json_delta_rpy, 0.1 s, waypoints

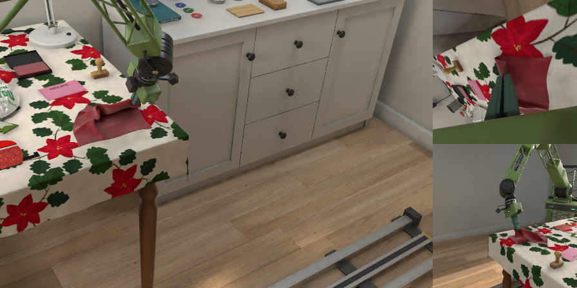R 969 -27 814, 24 45 -86, -40 -76 -52, 2. Camera -146 -849 1645, 74 36 -57, 49 -87 8

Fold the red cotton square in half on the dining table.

{"arm": {"position": {"x": -12.1, "y": -30.9, "z": -16.4}, "rotation": {"roll": 8.9, "pitch": -4.3, "yaw": -1.3}, "grip": 0.00}}
